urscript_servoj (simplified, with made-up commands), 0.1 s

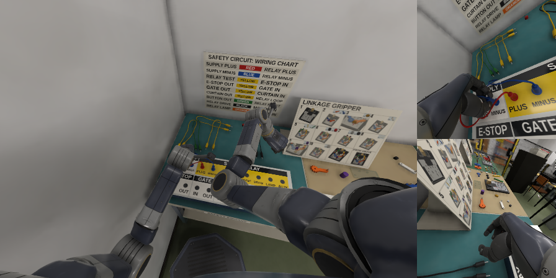R joints -24 44 62 72 -79 -88 110, 475 -422 104, 23 -25 -94, -74 -67 0, 12, tips 15 27 124, 15 66 126, 6 43 74, -10 40 66, -22 39 60. L joints -18 17 -19 92 -13 -77 29, 478 1 82, -1 4 -100, -99 13 2, 1, tips 14 -39 124, 25 -58 126, 6 -51 124, -11 -43 55, -22 -42 51. Torso joints 702. Base. Head -11 52. Camera 108 -15 706, 61 -12 -78, -19 -98 0
right: servoj([-0.4231, 0.7749, 1.0795, 1.2594, -1.3759, -1.5330, 1.9227])
right: rq_move(222)
right: set_thumb([0.015, 0.027, 0.124])
right: set_index([0.015, 0.066, 0.126])
right: set_middle([0.006, 0.043, 0.074])
right: set_ring([-0.010, 0.040, 0.066])
right: set_little([-0.022, 0.039, 0.060])
left: servoj([-0.3096, 0.2944, -0.3287, 1.6110, -0.2347, -1.3510, 0.4994])
left: rq_move(253)
left: set_thumb([0.014, -0.039, 0.124])
left: set_index([0.025, -0.058, 0.126])
left: set_middle([0.006, -0.051, 0.124])
left: set_ring([-0.011, -0.043, 0.055])
left: set_little([-0.022, -0.042, 0.051])
set_torso([0.702])
set_base([0.000, 0.000, 0.0000])
set_head([-0.1920, 0.8990])

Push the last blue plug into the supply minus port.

right: servoj([-0.4227, 0.7753, 1.0793, 1.2583, -1.3763, -1.5330, 1.9231])
right: set_thumb([0.015, 0.028, 0.125])
right: set_index([0.015, 0.067, 0.125])
right: set_middle([0.006, 0.044, 0.074])
left: servoj([-0.3073, 0.2899, -0.3278, 1.6050, -0.2359, -1.3407, 0.4987])
left: rq_move(255)
left: set_thumb([0.016, -0.049, 0.121])
left: set_index([0.022, -0.049, 0.123])
left: set_middle([0.006, -0.048, 0.123])
left: set_ring([-0.010, -0.043, 0.055])
set_base([0.000, 0.000, 0.0002])
set_head([-0.1904, 0.8981])
